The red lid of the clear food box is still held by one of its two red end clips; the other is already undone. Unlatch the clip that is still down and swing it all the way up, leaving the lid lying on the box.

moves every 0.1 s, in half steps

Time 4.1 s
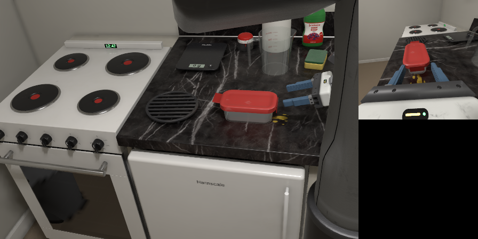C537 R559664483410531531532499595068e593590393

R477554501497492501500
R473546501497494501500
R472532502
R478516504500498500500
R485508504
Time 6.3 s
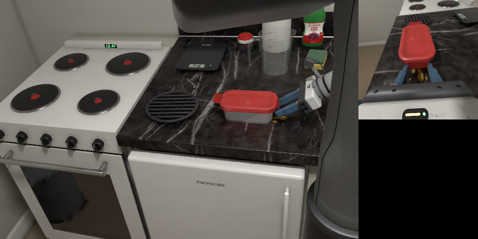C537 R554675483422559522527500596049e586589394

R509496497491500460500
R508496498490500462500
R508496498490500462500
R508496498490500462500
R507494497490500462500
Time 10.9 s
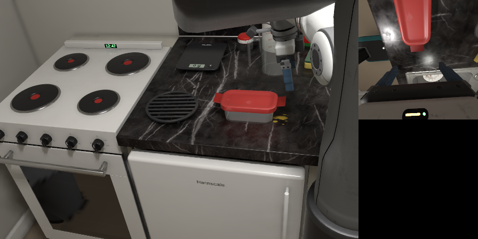C537 R562648481515599496527500596110e562582391

hold
hold
hold
hold
hold
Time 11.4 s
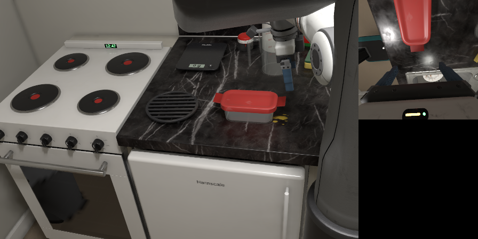C537 R562648481515599496527500596110e562582391

done
